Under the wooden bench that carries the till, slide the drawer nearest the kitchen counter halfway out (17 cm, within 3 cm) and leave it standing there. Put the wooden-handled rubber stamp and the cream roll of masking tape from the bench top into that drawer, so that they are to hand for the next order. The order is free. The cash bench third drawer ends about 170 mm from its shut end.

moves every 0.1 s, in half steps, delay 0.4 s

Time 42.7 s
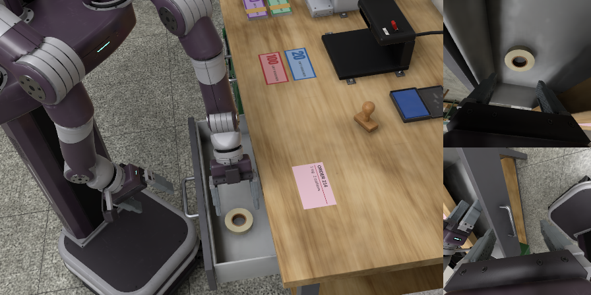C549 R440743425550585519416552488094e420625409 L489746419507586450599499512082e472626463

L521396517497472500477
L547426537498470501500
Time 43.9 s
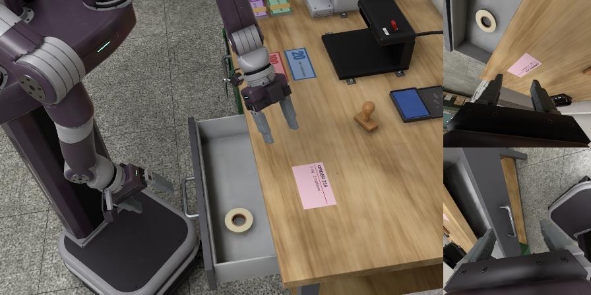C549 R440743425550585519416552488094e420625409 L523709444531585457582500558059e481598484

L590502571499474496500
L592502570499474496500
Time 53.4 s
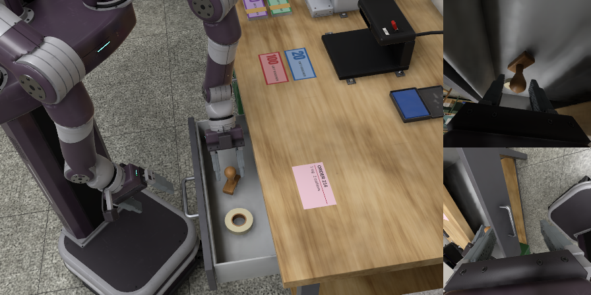C549 R440743425550585519416552488094e420625409 L485752448507583445599500512052e486635477

L496406521
L494412531
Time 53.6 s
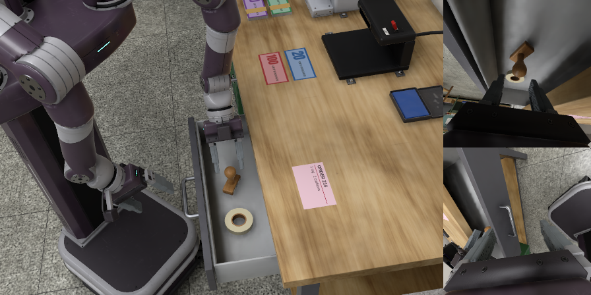C549 R440743425550585519416552488094e420625409 L485742448507583445599500512072e486625477

L492430529
L495450522
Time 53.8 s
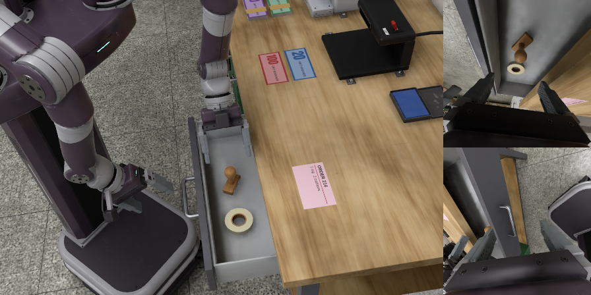C549 R440743425550585519416552488094e420625409 L484732449507583445599499512094e485614479

L497474512
hold
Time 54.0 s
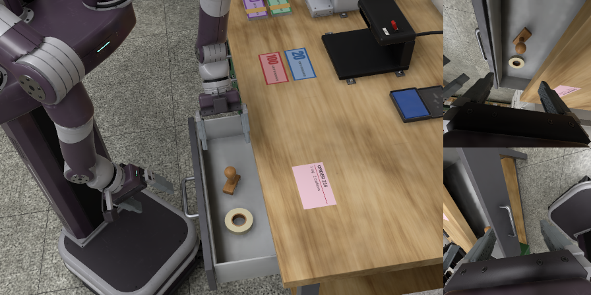C549 R440743425550585519416552488094e420625409 L484720453507583445599499511094e484605483

hold
hold
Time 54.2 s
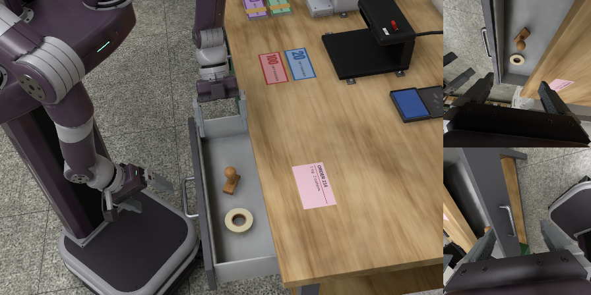C549 R440743426550585519416552488094e420625409 L484716455507583445599499511094e483599486

hold
hold
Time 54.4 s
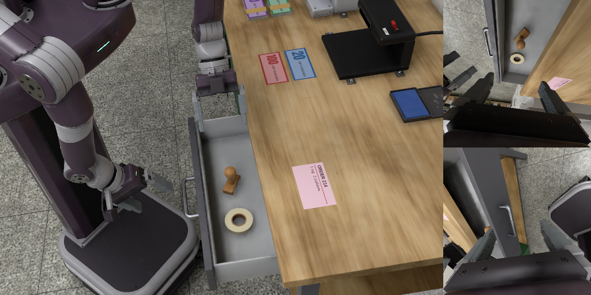C549 R440743425550585519416552488094e420625409 L484715455507583445599499511094e483598486

hold
hold
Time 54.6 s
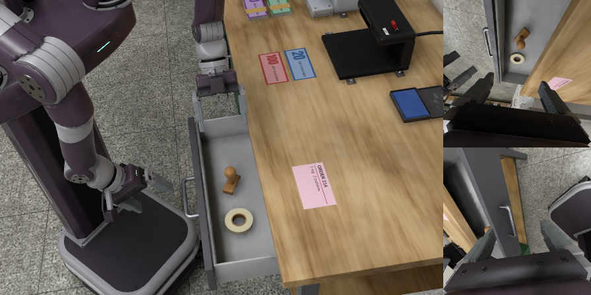C549 R440743425550585519416552488094e420625409 L484715455507583445599500511094e483598486

hold
hold
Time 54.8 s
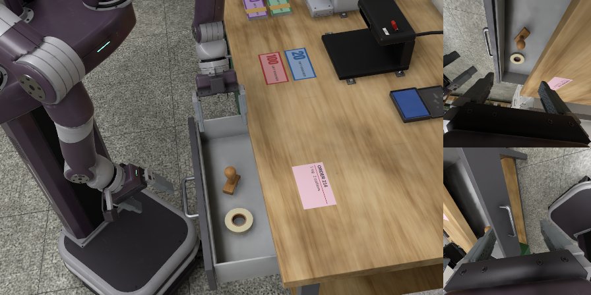C549 R440743425550585519416552488094e420625409 L484715455507583445599500511094e483598486

hold
hold
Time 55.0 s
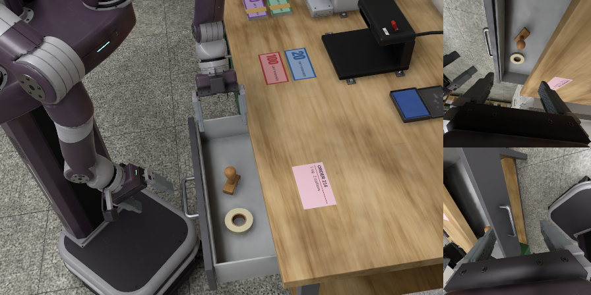C549 R440743425550585519416552488094e420625409 L484715455506583445599500511094e483598486

hold
hold
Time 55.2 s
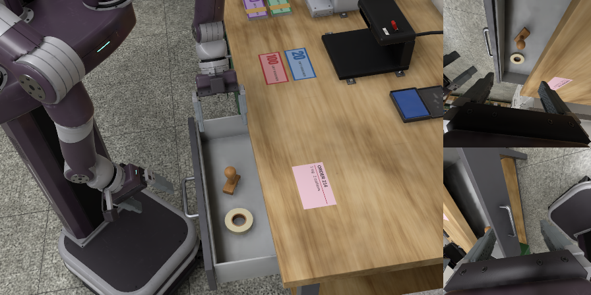C549 R440743425550585519416552488094e420625409 L484715455506583445599500511094e483598486

done
